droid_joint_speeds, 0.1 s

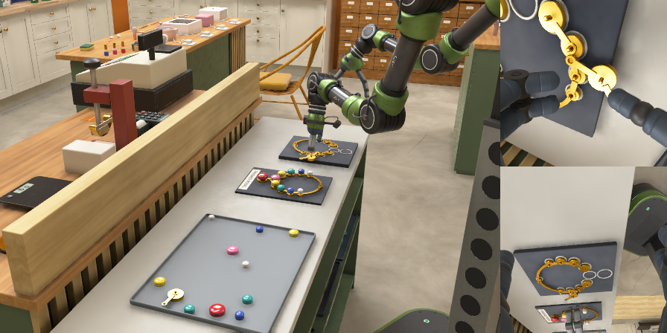R joints 9 36 63 36 -77 142, 700 -231 992, -14 22 -97, -84 -54 0, 126, tips 0 -75 146, 12 74 147, -12 74 147. L joints -16 14 83 -15 -108 -41, 560 88 885, 27 -26 -93, -53 77 -37, 39, tips 0 29 130, 12 -27 131, -12 -27 131. Torso joints 729. Base. Camera -712 1380 1608, 72 -57 -41, -62 -79 0

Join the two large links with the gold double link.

[0.00, 0.00, 0.00, 0.00, 0.00, 0.00, 0.00, 0.000, 0.000, 0.000, 0.000, 0.000, 0.000, 0.000, 0.000, 0.000, -0.15, 0.03, -0.05, -0.60, 0.26, -0.90, 0.69, 0.000, 0.000, 0.000, 0.000, 0.000, 0.000, 0.000, 0.000, 0.000, 0.000, 0.000, 0.000, 0.00]
